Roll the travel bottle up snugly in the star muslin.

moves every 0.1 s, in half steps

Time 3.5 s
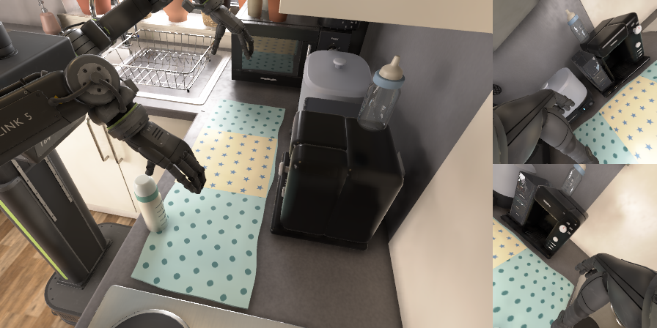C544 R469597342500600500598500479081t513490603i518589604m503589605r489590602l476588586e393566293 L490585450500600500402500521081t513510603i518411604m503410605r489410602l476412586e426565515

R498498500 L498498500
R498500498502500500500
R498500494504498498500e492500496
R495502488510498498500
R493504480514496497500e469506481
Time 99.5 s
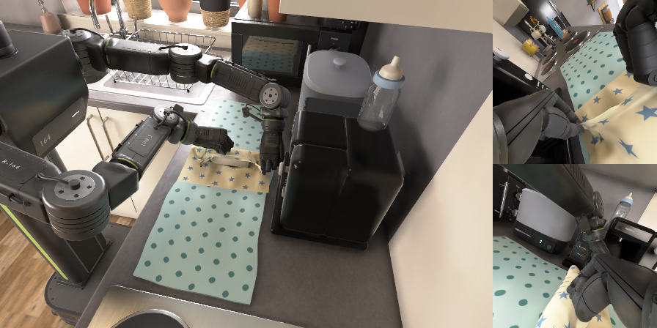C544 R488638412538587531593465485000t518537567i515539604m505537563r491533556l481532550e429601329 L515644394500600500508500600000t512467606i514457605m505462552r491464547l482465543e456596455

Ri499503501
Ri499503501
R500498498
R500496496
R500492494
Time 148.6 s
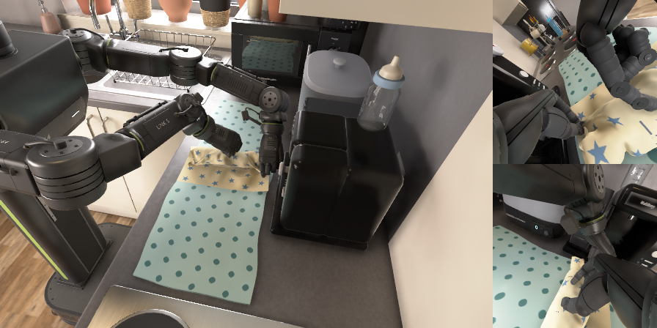C544 R491637410508592537598501478015t513519604i513556605m505537558r492534552l482533547e430584331 L515647395500600500508500600000t512467606i514457605m505462552r491464547l482465543e456597455

R501508516i499500500l500500502 L498494504
R501508514t500502500i500499500 L498492502
R501506514 L498492502
R501506512 L498492502
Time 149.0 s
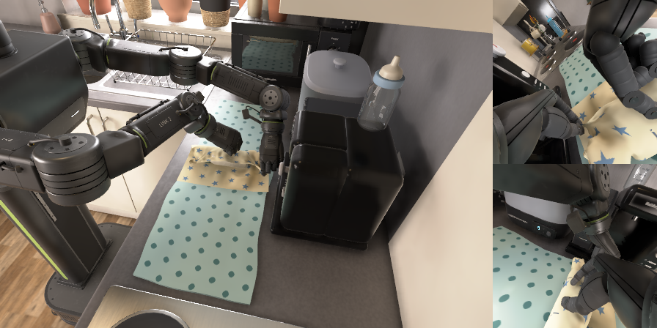C544 R491638412508592537598501478013t513520605i514554605m505537561r492534554l482533549e431584334 L515646395500600500508500600000t512467606i514457605m505462552r491464547l482465543e456597455

R500506510 L496494502
R498506508
R498504508t499501499i499501500 L498496500
R498504506
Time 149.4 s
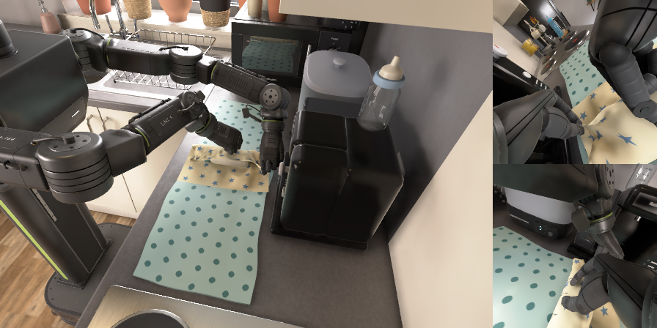C544 R491638414508592537598501478011t513521605i514553605m505537561r492534554l482533549e431585335 L515646396500600500508500600000t512467606i514457605m505462552r491464547l482465543e456597455

Rt499501500
Rt499497501i499504501
Rt499487501i499517501
hold
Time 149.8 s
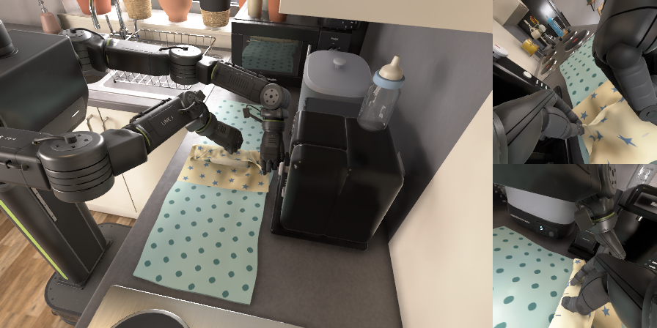C544 R491639414507592537598501478017t513518605i513557605m505537561r492534554l482533549e432585336 L516645395500600500508500600000t512467606i514457605m505462552r491464547l482465543e456597455

Rt500495500i499510501
Rt501503499i500498499m500500502r500500501l500500501
Rt500499499i500501499
Rt500495500i500504500
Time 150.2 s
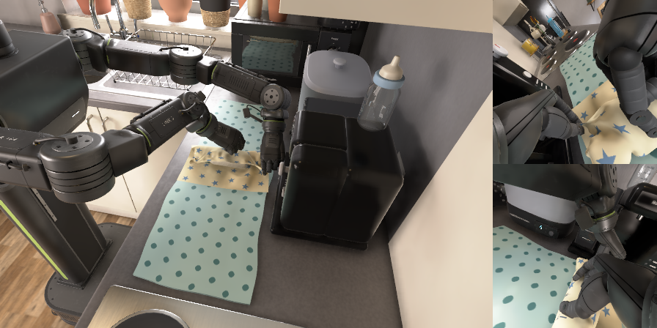C544 R492639414507592537598501478026t513513604i513566605m505537562r492534555l482533550e432585336 L516646395500600500508500600000t512467606i514457605m505462552r491464547l482465543e456597455

Rr500499501
hold
Ri500501500
hold
Rt500498500i500502500
R496496500
R496494502
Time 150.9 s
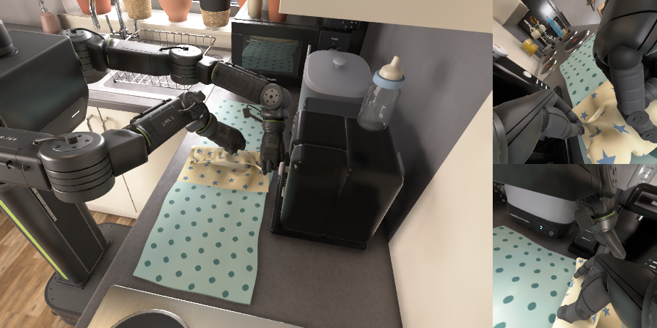C544 R492639414507592537598501478036t512506605i512572606m505537563r492533556l482533550e432585336 L516646395500600500508500600000t512467606i514457605m505462552r491464547l482465543e456597455

R496492502
R498488502
R498486502
R498482500
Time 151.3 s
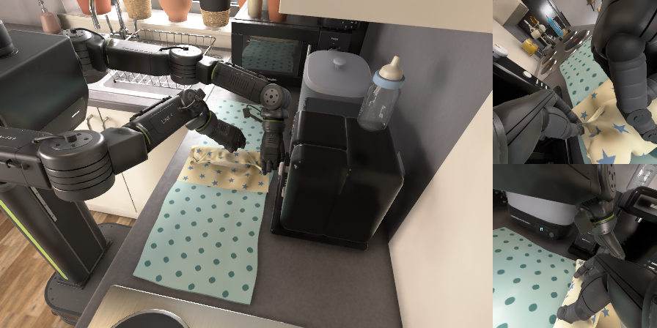C544 R492637415507592537597501478036t512506605i512573606m505537563r492533556l482533550e432585336 L516646395500600500508500600000t512467606i514457605m505462552r491464547l482465543e456597455

R496482494502500500500
R493484486504500498500
R491486470508498498500 L494498500
R488490456514498497500
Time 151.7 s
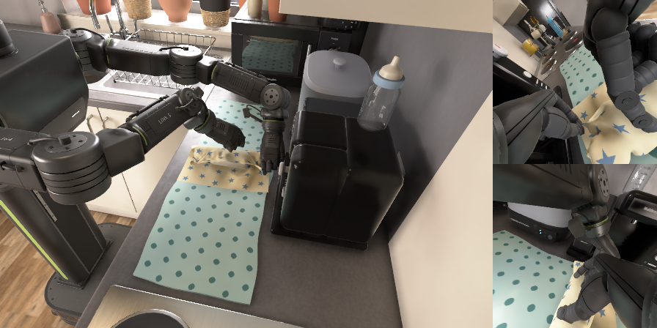C544 R491635412508592539598501478036t512506605i512573606m505537563r492533556l482533550e431584334 L516646395500600500508500600000t512467606i514457605m505462552r491464547l482465543e456597455

R488494447516498497500e477508433
R487500441518496497500
R485504437520496497500
R485510437520496497500
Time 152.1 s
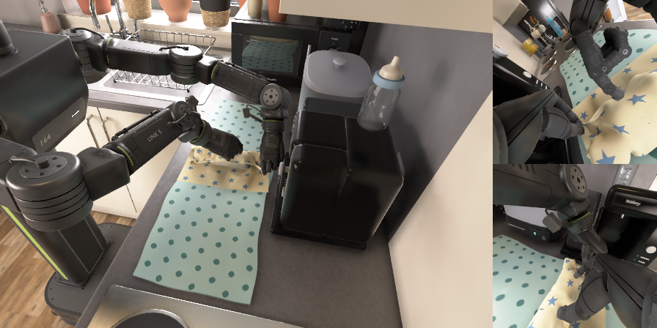C544 R489635404509587548598501480036t512506605i512573606m505537563r492533556l482533550e427586323 L516646395500600500508500600000t512467606i514457605m505462552r491464547l482465543e456597455

R488512447516496497500
R490514460512498497500
R493516476
R493520488
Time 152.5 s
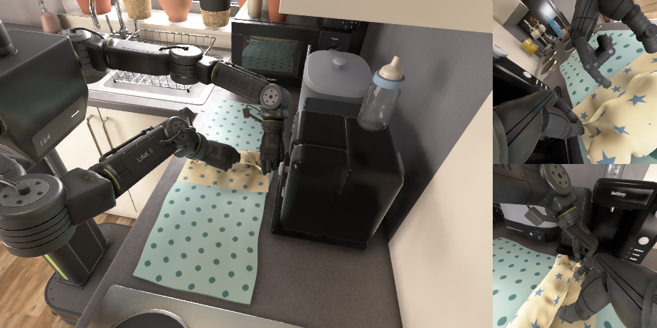C544 R488637398509584554598501481036t512506605i512573606m505537563r492533556l482533550e422589315 L516646395500600500508500600000t512467606i514457605m505462552r491464547l482465543e456597455

R496522494
R496526496
R498530496e500512500
R498532498
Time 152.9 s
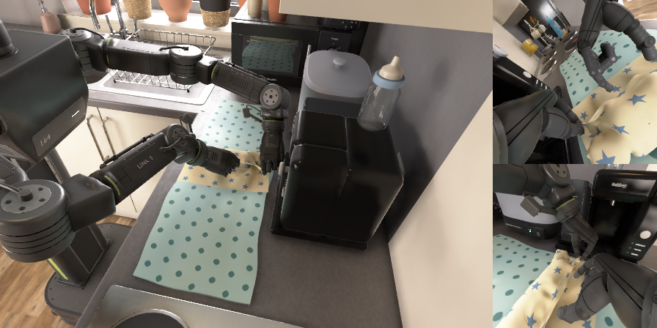C544 R488641397509584554598501481036t512506605i512573606m505537563r492533556l482533550e422592314 L516646395500600500508500600000t512467606i514457605m505462552r491464547l482465543e456597455

R498528500
R498524502
R498520500
R498516500
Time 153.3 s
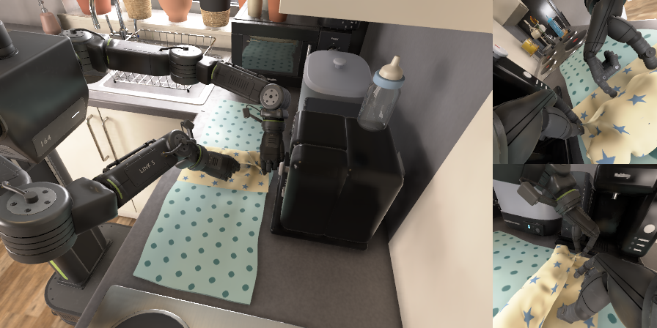C544 R488645397509584554598501481036t512506605i512573606m505537563r492533556l482533550e422594314 L516645395500600500508500600000t512467606i514457605m505462552r491464547l482465543e456597455

hold
hold
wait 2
Lt503477491
Lt502485494i502510495m500500503r500500501l500500501
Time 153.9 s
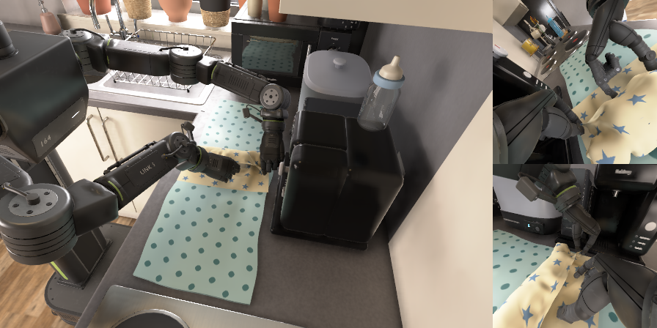C544 R488646397509584554598501481036t512506605i512573606m505537563r492533556l482533550e422595314 L516646395500600500508500600000t512467606i514457605m505462553r491464547l482465543e456597455

Lt501499498i500497499m500502506r500501503l501501504
Lt501508499i499490500m500501506r500502507l501503505
Lt501510499i499489500r500501504l500501505
Lm500500502r500500502l500500503
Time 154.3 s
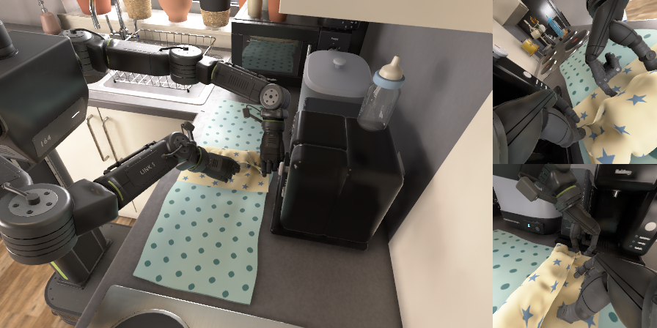C544 R488646397509584554598501481036t512506605i512573606m505537563r492533556l482533550e422595314 L516646395500600500508500600006t513474604i513447605m505464559r492466553l482467548e456597455

Lt500504500i499497500m500500502r500500502l500500502
Lm500500502
Lm500500502
Lm500500502r500500501
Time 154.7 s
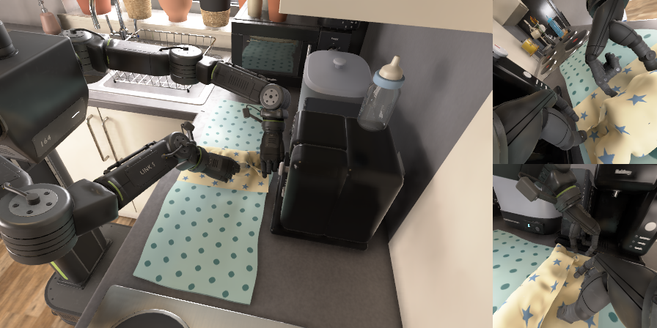C544 R488646397509584554598501481036t512506605i512573606m505537563r492533556l482533550e422595314 L516646395500600500508500600009t513476604i513445605m505464561r492466554l482468550e456597455

Lr500500501
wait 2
L498498500
hold
L500496500
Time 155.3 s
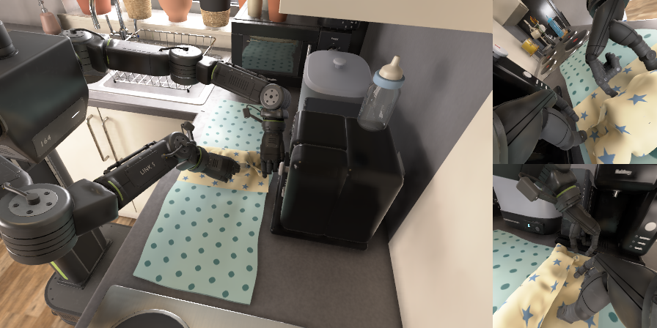C544 R488646397509584554598501481036t512506605i512573606m505537563r492533556l482533550e422595314 L516646395500600500508500600009t513476604i513445605m505464562r492466555l482468550e456597455

L502494502
L504492502
L504488502
L502482502
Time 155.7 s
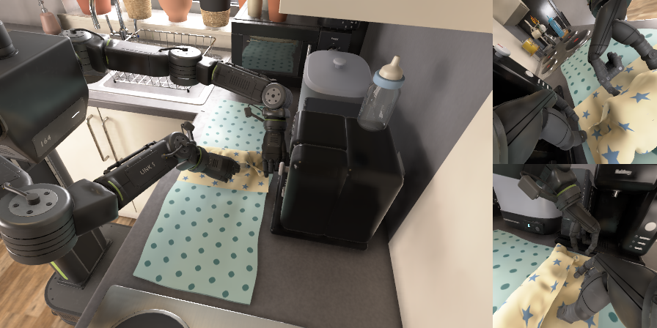C544 R488646397509584554598501481036t512506605i512573606m505537563r492533556l482533550e422595314 L517645395500600500508500600009t513476604i513445605m505464562r492466555l482468550e456596453

L500476502
R498496502 L498466504
R498494502 L496458508
R498490502 L494454510
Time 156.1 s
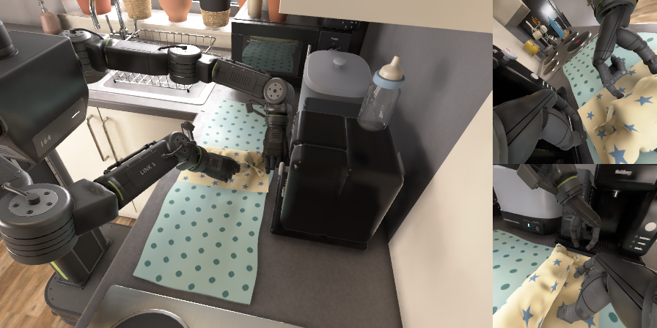C544 R488646397509584554598501481036t512506605i512573606m505537563r492533556l482533550e422595314 L518641396500600500508500600009t513476604i513445605m505464562r492466555l482468550e456594452

R498488500 L492454510
R496486500 L491460512
R496484498 L487466515498500500500
R496484500 L473476523496498500500e501488564
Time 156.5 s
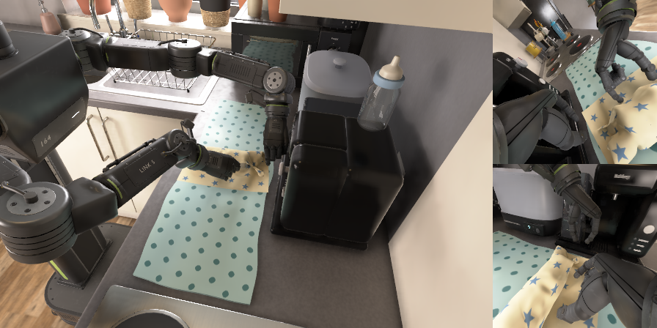C544 R488644397509584554598501481036t512506605i512573606m505537563r492533556l482533550e422594314 L517634397501600500508500600009t513476604i513445605m505464562r492466555l482468550e456592456

R498484500 L455482534494496502500
R500486502 L440486545490494502500
R500486502 L430486551488494505500
R500486502 L428490551488494505500
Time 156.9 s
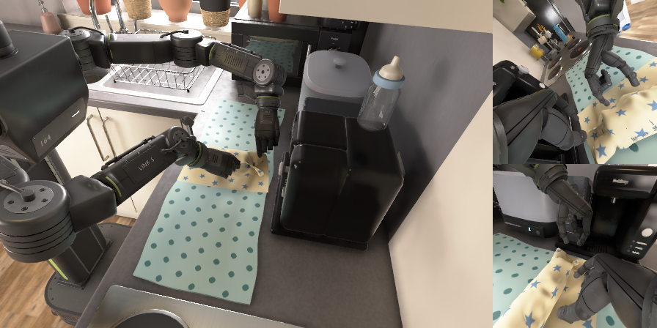C544 R488642397509584554598501481036t512506605i512573606m505537563r492533556l482533550e422592314 L510632403500600496505504600009t513476604i513445605m505464562r492466555l482468550e455591472

R498486500 L430494547488494505500
R498486502 L436500541490494504500
R498488506 L442506535490494504500
R500488508 L447510530492496502500
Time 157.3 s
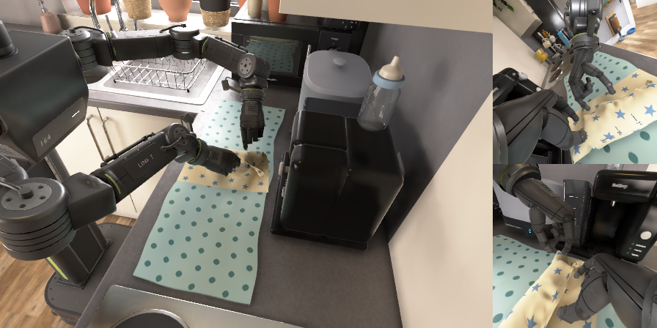C544 R488640398509584554598501481036t512506605i512573606m505537563r492533556l482533550e422591314 L501632409499600491502509600009t513476604i513445605m505464562r492466555l482468550e451592488

R500490510 L453512528492496502500e474508553
R501490512 L459512524
R499490514 L465512518496498502500
L473510513
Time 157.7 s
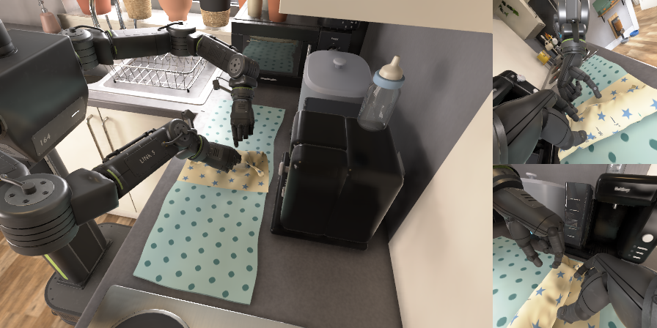C544 R489639400509584554598501481036t512506605i512573606m505537563r492533556l482533550e423591316 L494634413498599488500512599009t513476604i513445605m505464562r492466555l482468550e447593496

R498494506 L480506509498498502500
R498496502 L486504505
hold
hold
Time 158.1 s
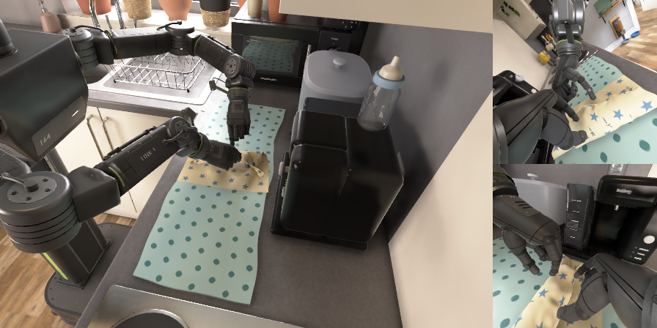C544 R489638401509584554598501481036t512506605i512573606m505537563r492533556l482533550e424590316 L492635414498599487499513599009t513476604i513445605m505464562r492466555l482468550e445594498

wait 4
L500498498
hold
hold
hold
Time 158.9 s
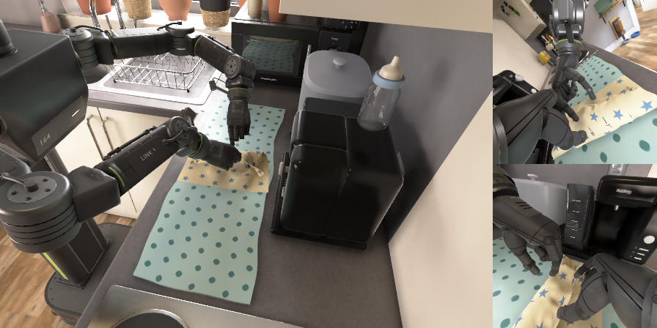C544 R489638401509584554598501481036t512506605i512573606m505537563r492533556l482533550e424590316 L492635414497599487499513599009t513476604i513445605m505464562r492466555l482468550e446594498

hold
Lt500496500i501504500
hold
Lt500496500i501504500
Lt500496500i500504500
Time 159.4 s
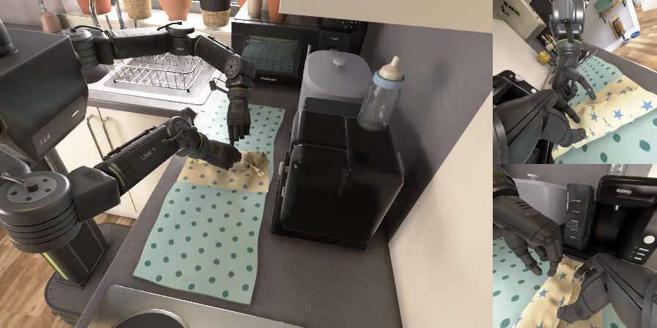C544 R489638401509584554598501481036t512506605i512573606m505537563r492533556l482533550e424590316 L492635414497599487499513599003t513472604i514449605m505464562r492466555l482468550e446594498

Lt500496500i500504500
Lt500496500i500504500
Lt500496500i501504500
Lt500496500i501504500
